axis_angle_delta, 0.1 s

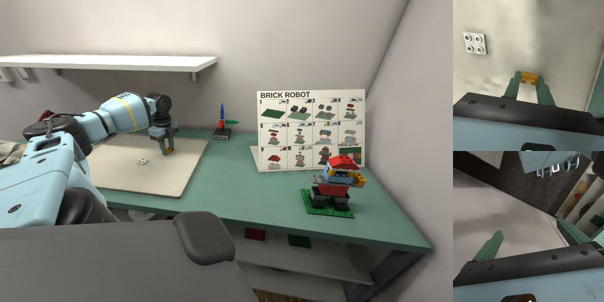R 270 -310 326, 0 0 -100, 0 100 0, 110. L 268 748 22, -1 0 -100, 86 51 -1, 31. Base. Head 60 33. Camera 178 78 427, 41 73 -55, 87 -49 0

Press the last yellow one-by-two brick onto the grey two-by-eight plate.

right position: 0.0 0.0 0.0
left position: 0.2 -0.4 2.3; gripper: 0.0
base: 0.0 0.0 0.0
